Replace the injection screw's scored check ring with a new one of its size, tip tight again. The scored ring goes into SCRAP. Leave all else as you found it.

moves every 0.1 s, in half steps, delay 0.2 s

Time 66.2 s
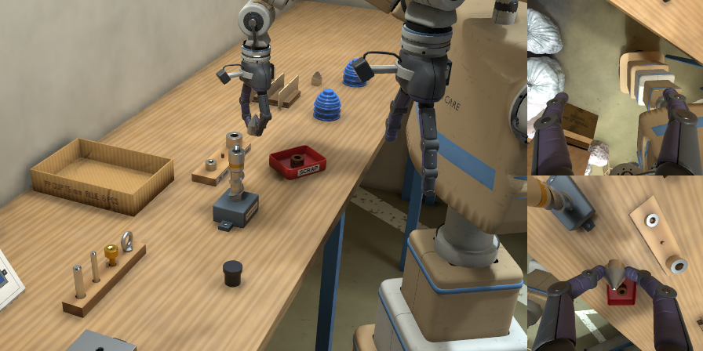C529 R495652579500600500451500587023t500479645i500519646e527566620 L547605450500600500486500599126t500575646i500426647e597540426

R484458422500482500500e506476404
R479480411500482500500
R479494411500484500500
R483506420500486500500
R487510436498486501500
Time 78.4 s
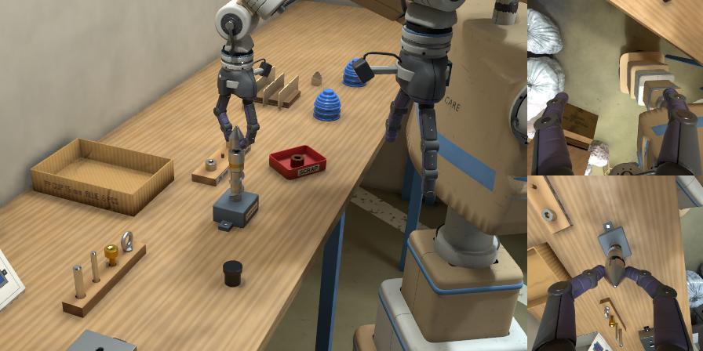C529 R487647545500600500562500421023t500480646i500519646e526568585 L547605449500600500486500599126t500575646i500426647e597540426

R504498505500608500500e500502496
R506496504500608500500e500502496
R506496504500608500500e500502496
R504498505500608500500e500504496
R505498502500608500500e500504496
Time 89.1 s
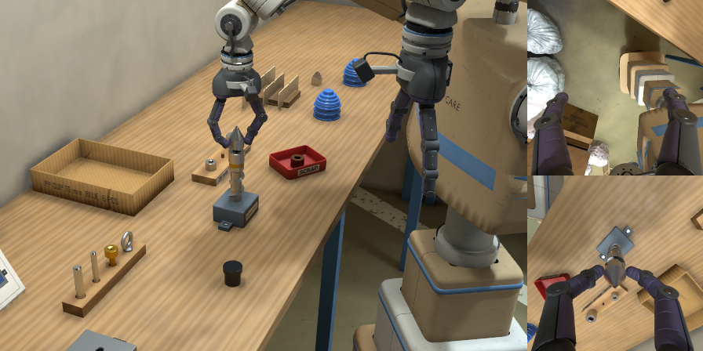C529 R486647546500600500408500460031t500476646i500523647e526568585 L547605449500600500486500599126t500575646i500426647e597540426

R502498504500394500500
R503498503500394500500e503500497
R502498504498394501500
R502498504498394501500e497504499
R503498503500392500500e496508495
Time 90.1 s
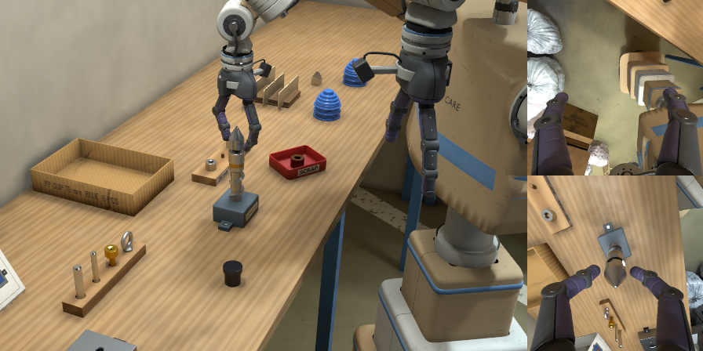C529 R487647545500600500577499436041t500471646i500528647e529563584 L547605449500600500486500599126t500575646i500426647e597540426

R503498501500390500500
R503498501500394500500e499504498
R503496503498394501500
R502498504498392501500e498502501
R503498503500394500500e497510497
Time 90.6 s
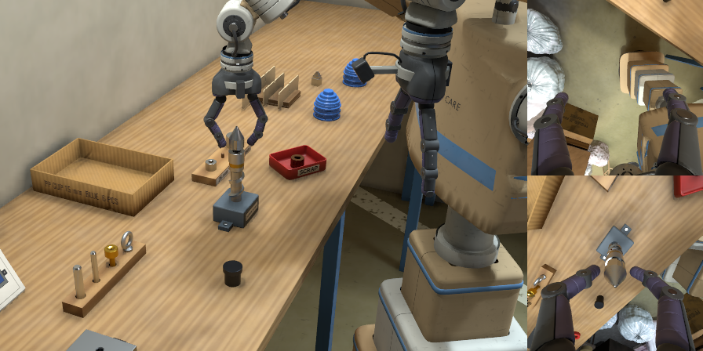C529 R487647546501600500595499532041t500471646i500528647e529563583 L547605449500600500486500599126t500575646i500426647e597540426

R503498503500394500500
R503498503500394500500e501502497
R502496504498392501500e496506500
R501498502498392501500e497504499
R502498504500392500500e500504496
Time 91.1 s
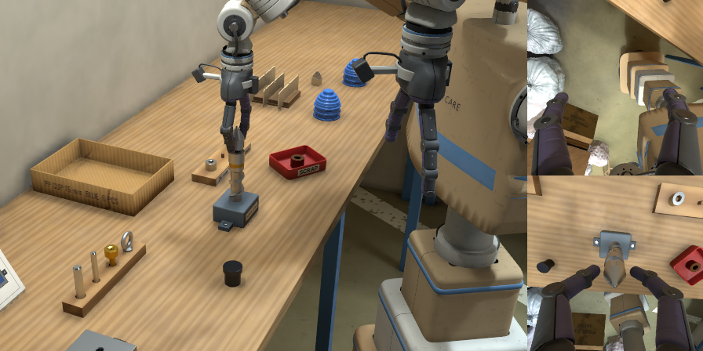C529 R487647547501600501523499597041t500471646i500528647e529563584 L547605449500600500486500599126t500575646i500426647e597540426

R503498503500392500500
R503498503500400500500
R503498503500436500500
hold
R502496504498498501500
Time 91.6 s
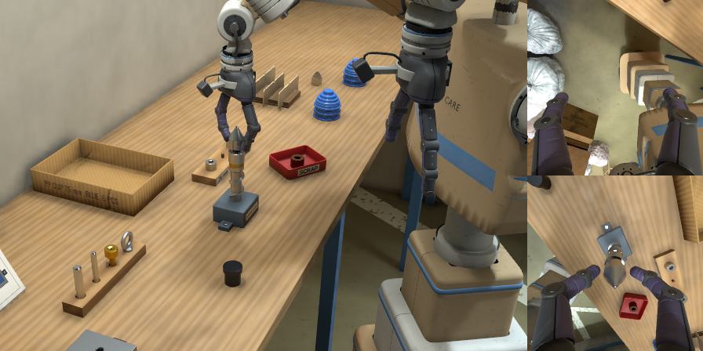C529 R486647547500600501430500571041t500471646i500528647e530562583 L547605449500600500486500599126t500575646i500426647e597540426

hold
hold
Rt500505500i500494500
hold
Rt500505500i500494500
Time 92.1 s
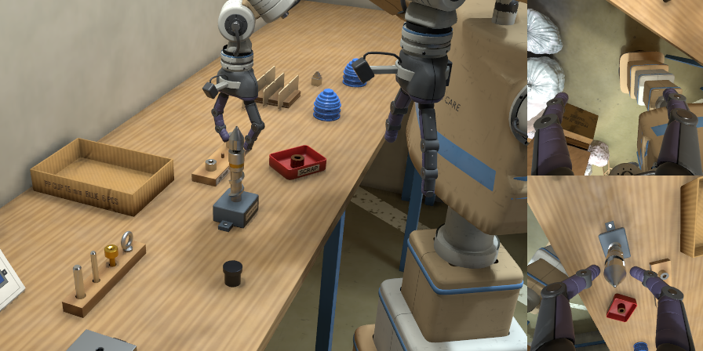C529 R486647547500600500423500564041t500471646i500528647e531561584 L547605449500600500486500599126t500575646i500426647e597540426

Rt500505500i500494500
Rt500505500i500494500
Rt500502500i500499500
Rt500505498i500490496
Rt500512495i500481492
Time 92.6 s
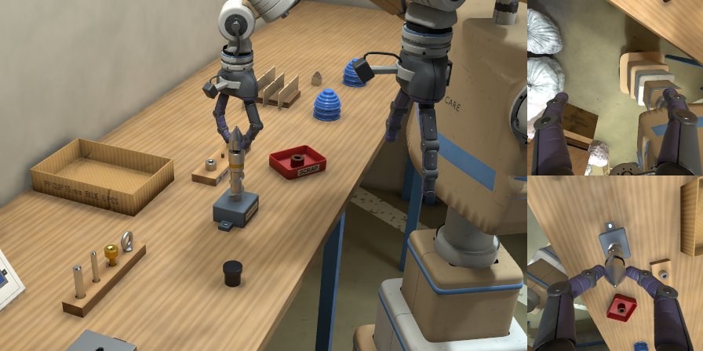C529 R486647547500600500423500564027t500478646i500521647e531561584 L547605449500600500486500599126t500575646i500426647e597540426

R502500504500508500500t500516493i500475489
R503498501500546500500
R503496501500586500500t500516494
R503498501500604500500i500476490
R503498501500608500500
R503496501500610500500
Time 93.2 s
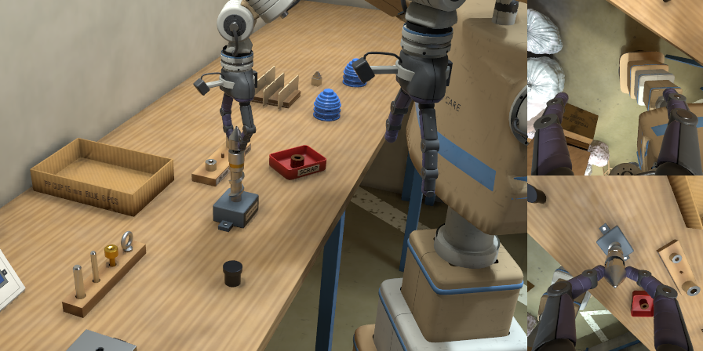C529 R487647547500600500458500591023t500480645i500520646e529563584 L547605449500600500486500599126t500575646i500426647e597540426

R502496504500606500500
R502498504500610500500
R503498503500610500500e494510492
R503498503500610500500e501498493
R502498504500608500500e503496492
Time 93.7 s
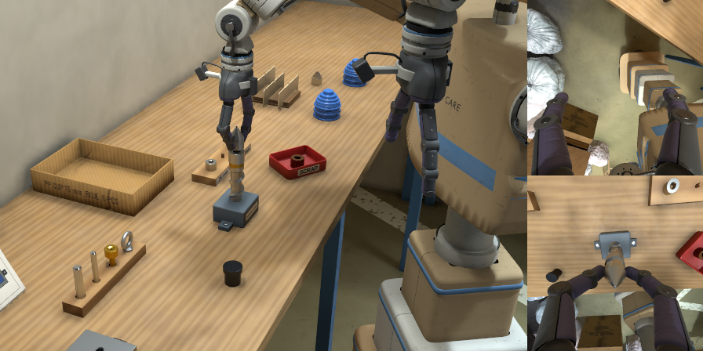C529 R487647547501600500557500582023t500480645i500520646e526568585 L547605449500600500486500599126t500575646i500426647e597540426

R502496504500610500500
R503496503500608500500e499504492
R503498503500608500500e501500493
R503498503500610500500e501500493
R503498503500610500500e501502493
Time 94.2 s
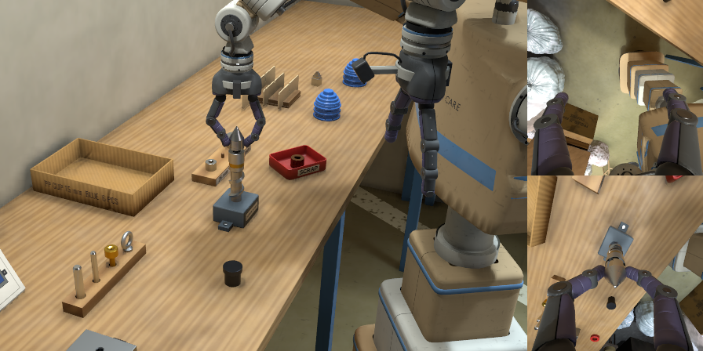C529 R487647546500600500600500493023t500480645i500520646e526568585 L547605449500600500486500599126t500575646i500426647e597540426

R503498503500610500500e499504494
R503496503500606500500e499504494
R503498503500608500500e499502494
R503498503500610500500e499504494
R503496503500612500500e500504496
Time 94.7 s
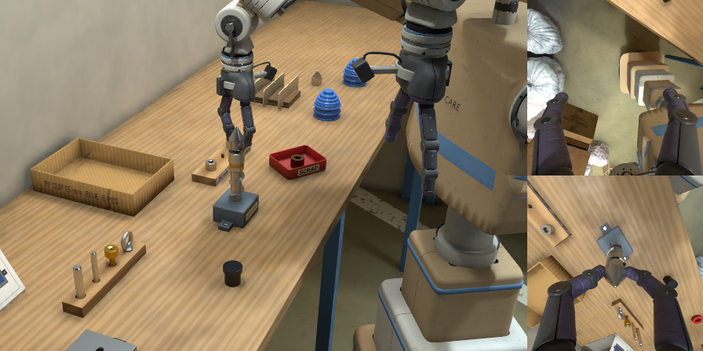C529 R487647545500600500545500411023t500480645i500520646e526568584 L547605449500600500486500599126t500575646i500426647e597540426

R503498503498610501500e499502498
R503498503498610501500e499502498
R503498503500608500500e500502496
R503498503500608500500e499504494
R503498503500608500500
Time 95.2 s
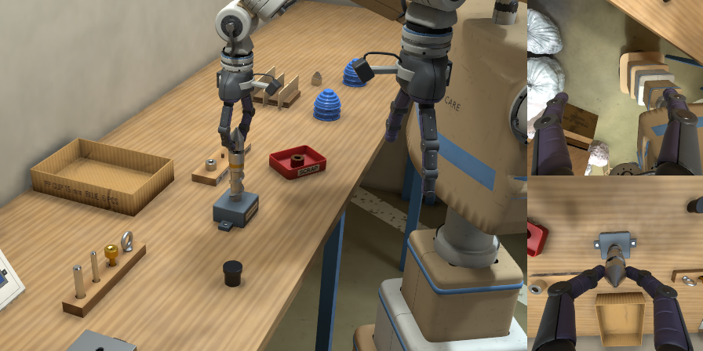C529 R486648546500600500445500417023t500480645i500520646e526568585 L547605449500600500486500599126t500575646i500426647e597540426

R503498503498602501500e497504499
R503498503498562501500
R503498503500522500500
hold
hold
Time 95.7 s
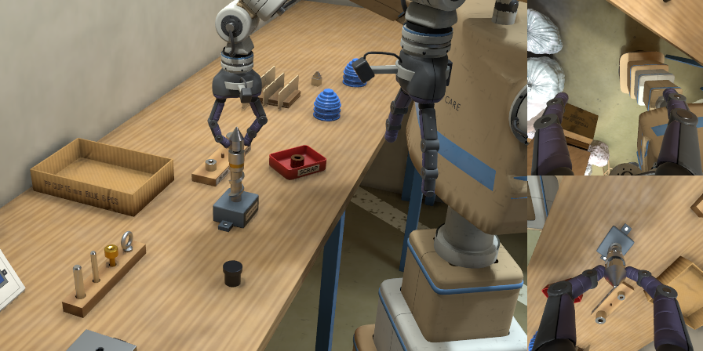C529 R486648546500600500402500481023t500480645i500520646e526568585 L547605449500600500486500599126t500575646i500426647e597540426

R503496503500498500500t500512496i500482493
R503496503500494500500t500504499i500494498
R503498503498490501500t500499500i500501500
R503498503498480501500t500497500i500503500
R501498502500446500500t500495500i500504500
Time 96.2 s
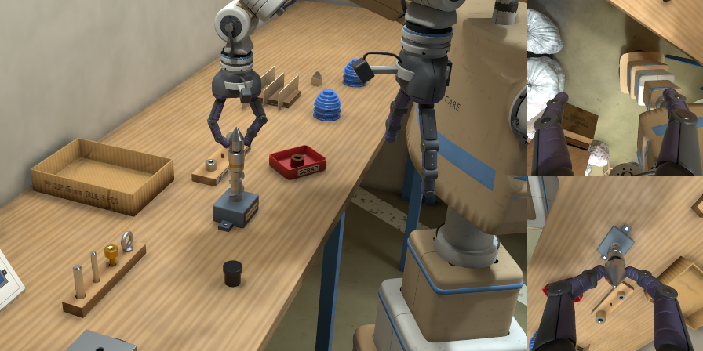C529 R486648546500600500402500478025t500479646i500521646e526568584 L547605449500600500486500599126t500575646i500426647e597540426

R503498501500410500500t500493500i500507500
R503498503500396500500t500495500
R504498505500394500500i500503500
R502496504500392500500
R502496504500392500500e506494493
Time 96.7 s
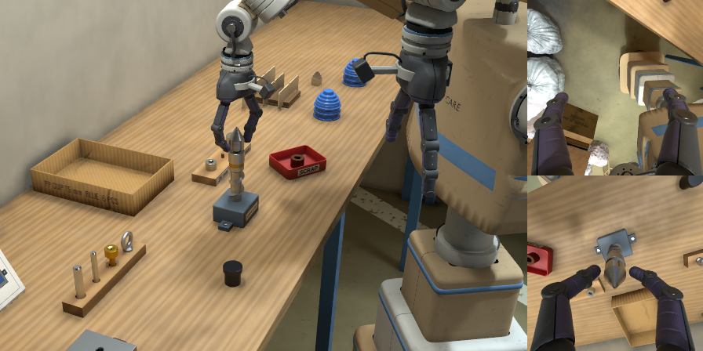C529 R486648546500600500439500421040t500472646i500528647e527566584 L547605449500600500486500599126t500575646i500426647e597540426

R503498503500392500500e499502498
R503500503500392500500
R503498503500392500500e498506496
R503496503500394500500
R501498502500394500500e498506496
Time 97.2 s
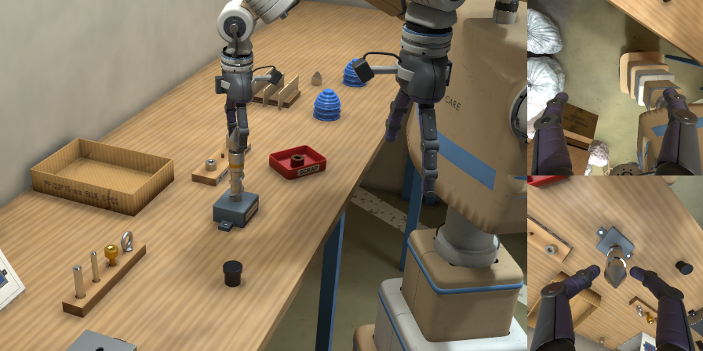C529 R487648545500600500537500407040t500471646i500528647e529563584 L547605449500600500486500599126t500575646i500426647e597540426

R501498502500392500500
R503498503500390500500e498504496
R503496503500392500500e497506499
R502498504500392500500e497506497
R502498504500394500500
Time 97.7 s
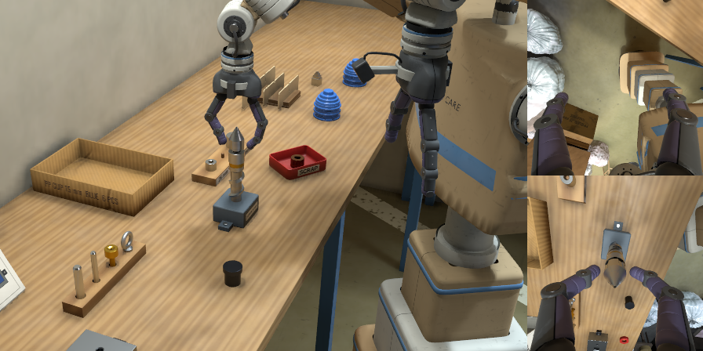C529 R487647546500600500599500484040t500471646i500528647e529563584 L547605449500600500486500599126t500575646i500426647e597540426

R503498503500390500500e498504496
R503498503500392500500
R503498503500392500500e499504498
R503496501500400500500
R501498502498440501500
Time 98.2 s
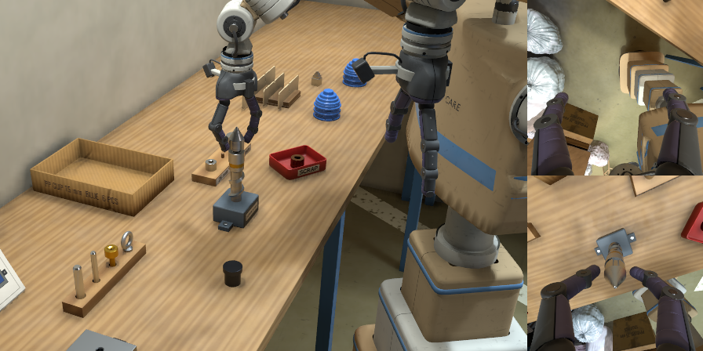C529 R487648547501600501565499576040t500471646i500528647e529563584 L547605449500600500486500599126t500575646i500426647e597540426

R502498504498478501500
hold
hold
Rt500504500i500495500
hold
Rt500504500i500495500
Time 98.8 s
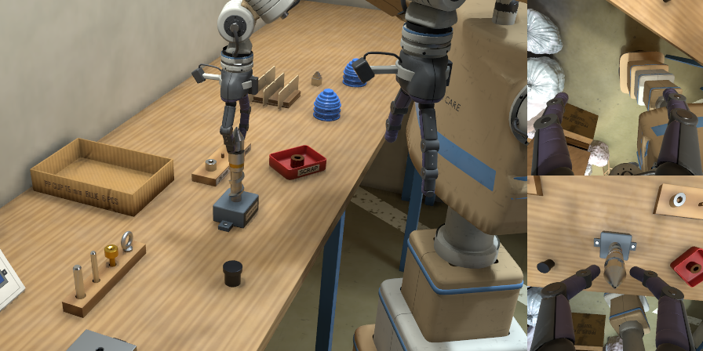C529 R487648547500600500532500595040t500471646i500528647e530563584 L547605449500600500486500599126t500575646i500426647e597540426

Rt500504500i500495500
Rt500504500i500495500
Rt500504500i500495500
Rt500500501i500499500
Rt500504499i500493498
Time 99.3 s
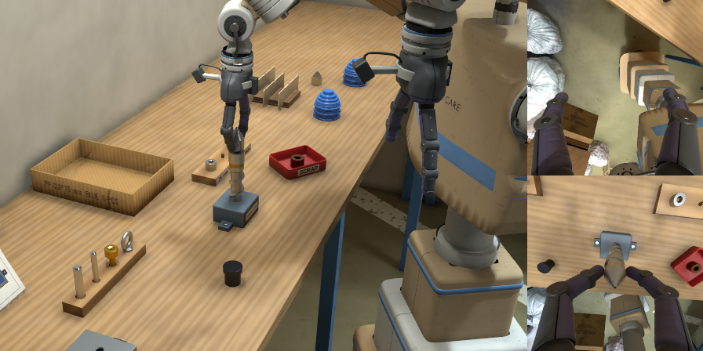C529 R487648547500600500532500595028t500477646i500522647e530563584 L547605449500600500486500599126t500575646i500426647e597540426

Rt500508497i500487495
Rt500511496i500483494
R503498501500508500500i500484494
R503496501500542500500t500511496i500483494
R503496501500578500500
R503496501500594500500
R503496501500596500500
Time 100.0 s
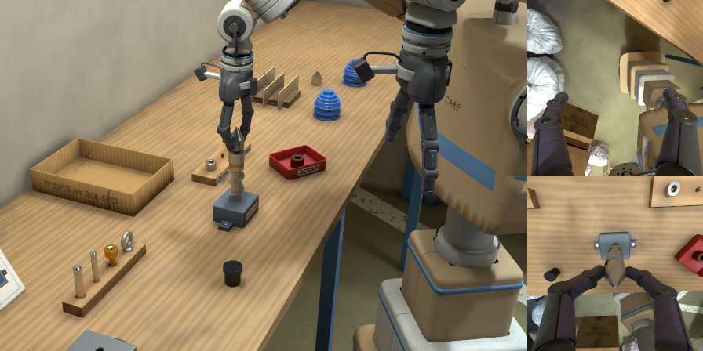C529 R487648547500600500552500585024t500479646i500520646e529563584 L547605449500600500486500599126t500575646i500426647e597540426

R503496501500598500500
R503498501500598500500
R503498503500600500500e497508497
R503496503500600500500
R503498501500598500500e498506496
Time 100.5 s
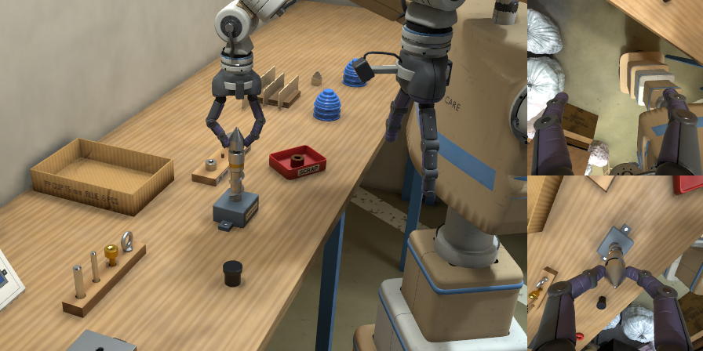C529 R487648546501600500600499509024t500480645i500520646e526568584 L547605449500600500486500599126t500575646i500426647e597540426

R503498501500598500500e503498497
R503496503500596500500
R503498501500598500500e500504496
R501498502500600500500
R502496504501598502500e501500497
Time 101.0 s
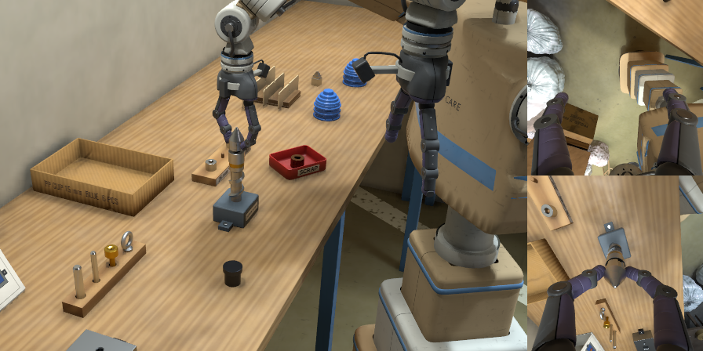C529 R487648545501600500567499426024t500479646i500520646e526569584 L547605449500600500486500599126t500575646i500426647e597540426

R502498504500598500500e502498499
R502498504500598500500e501500497
R502498504500598500500e500502496
R502498504500598500500e501502497
R502496504500598500500e501502497
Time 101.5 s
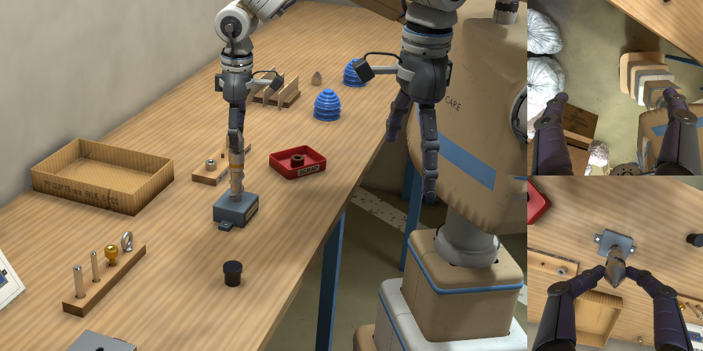C529 R486648545500600500480500402024t500479646i500520646e526568584 L547605449500600500486500599126t500575646i500426647e597540426

R502496504501592502500
R502498504501558502500
R503498503
hold
hold
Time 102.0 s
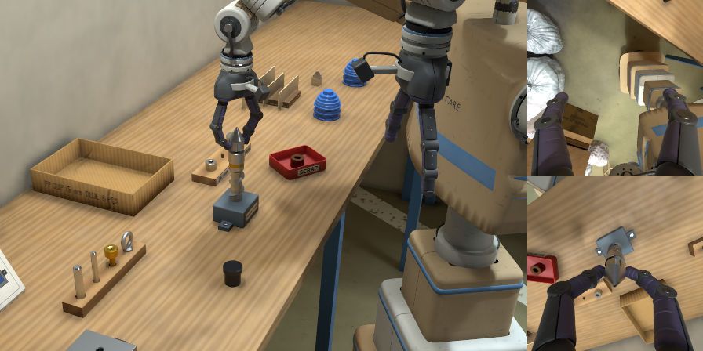C529 R486648546500600500421500439024t500479646i500519646e526569584 L547605449500600500486500599126t500575646i500426647e597540426

hold
Rt500515494i500478491
R504498500500504500500t500527487i500462479
R504498500500520500500t500538477i500449462e505494496
R503496501498538501500
R503496503498544501500
R503496501500542500500
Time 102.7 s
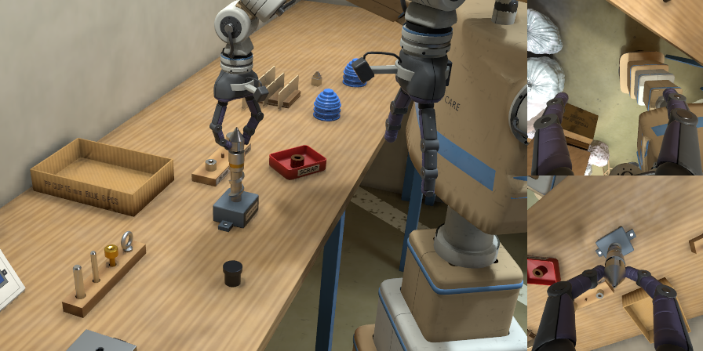C529 R486648546499600501417500444022t500480645i500519646e526568584 L547605449500600500486500599126t500575646i500426647e597540426

R503496501500536500500
R504496500500530500500e502500495
R503496501500520500500
hold
hold
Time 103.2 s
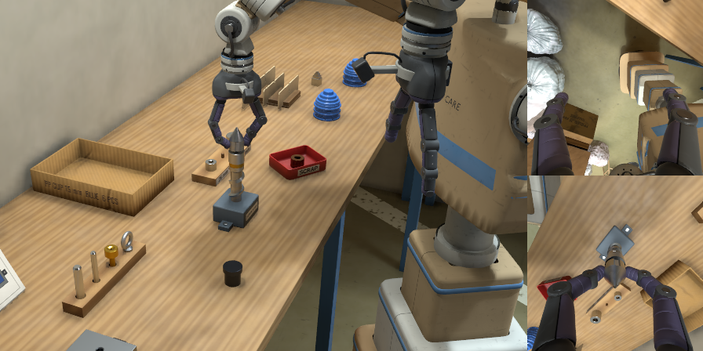C529 R486648546500600500403500476022t500481645i500519646e525569585 L547605449500600500486500599126t500575646i500426647e597540426

hold
R503496503500500500500t500520491i500470485
R503496503500496500500t500501500i500499500
R503496503500492500500t500498500i500502500
R503496503500490500500t500496500i500504500
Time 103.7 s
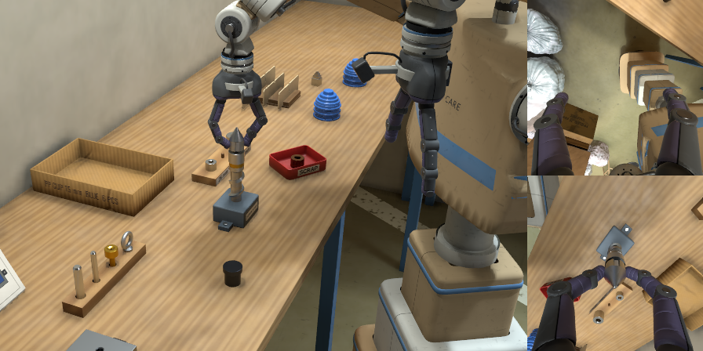C529 R486648546499600501403500477022t500480645i500519646e526569584 L547605449500600500486500599126t500575646i500426647e597540426

R503496503500488500500t500490500i500511500
R503494503500486500500t500476500i500525499
R503476503499484498500t500477501i500525500
R502454504500482500500i500517500
R502434504498478501500
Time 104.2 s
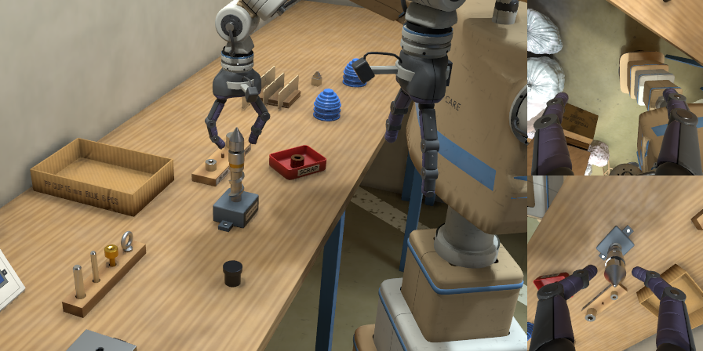C529 R486647546500600501406500465058t500462646i500536647e526568584 L547605449500600500486500599126t500575646i500426647e597540426

R508420508500474500500
R520422522500472500500e538448503
R534432538500470500500e538438533
R545448554500470500500e530444559
R552460560499472498500
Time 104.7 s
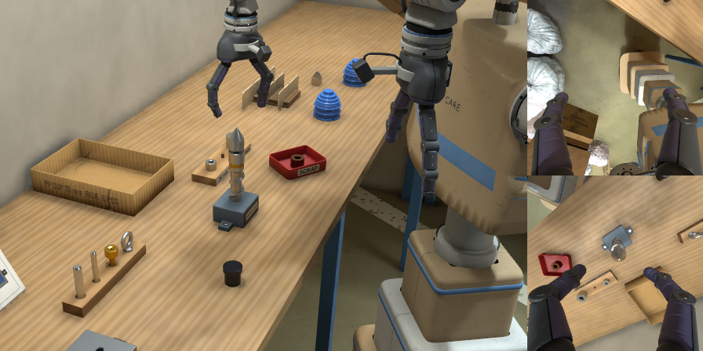C529 R488628548499600500417499444079t500452646i500548647e533558583 L547605449500600500486500599126t500575646i500426647e597540426

R546474550499478498500
R535482535501484497500
R519490518502492499500
hold
hold
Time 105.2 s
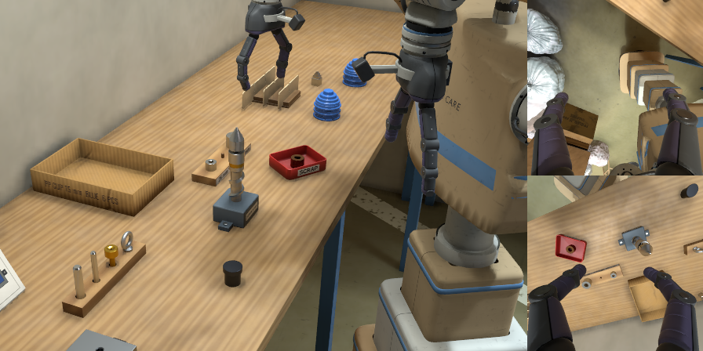C529 R499620560499600500431499427080t500452646i500548647e540546600 L547605450500600500486500599126t500575646i500426647e597540426

hold
hold
hold
hold
hold
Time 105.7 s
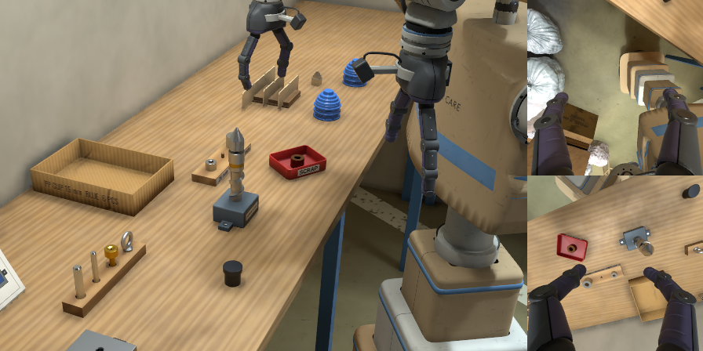C529 R499620560499600500431500427080t500452646i500548647e541546600 L547605449500600500486500599126t500575646i500426647e597540426

hold
hold
hold
hold
hold
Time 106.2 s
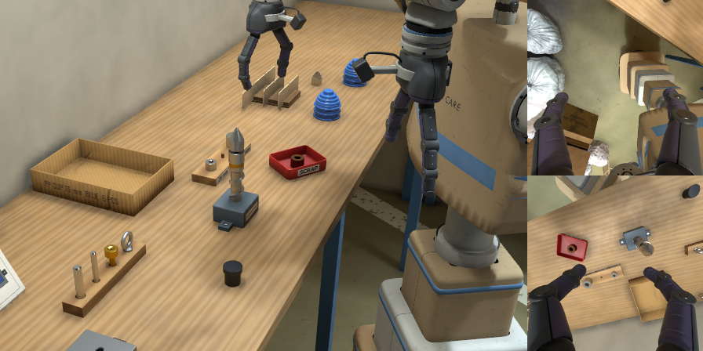C529 R499620560499600500431500427080t500452646i500548647e541546600 L547605449500600500486500599126t500575646i500426647e597540426

done
